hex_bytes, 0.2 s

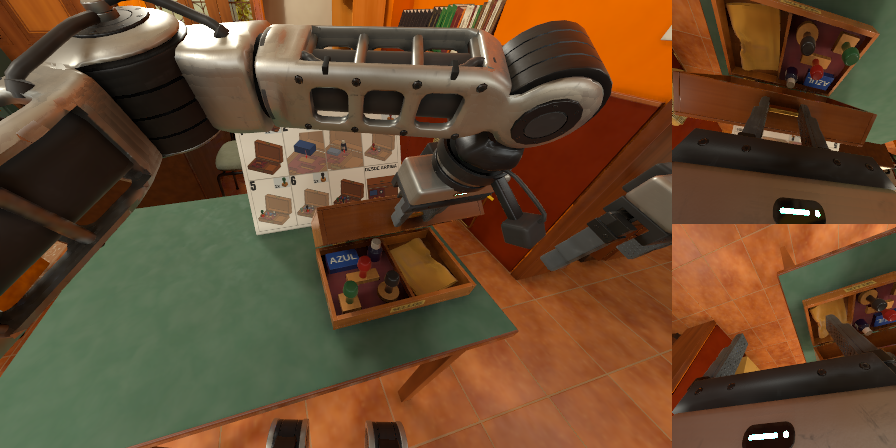R 335 226 185, -4 98 20, -99 0 -16, 110. L 120 230 265, -10 91 40, -97 0 -24, 40. Base. Camera 427, 0 68 73, 100 0 0

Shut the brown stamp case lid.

8008008008008008000008DB80783C7F77957FFA8B800800800
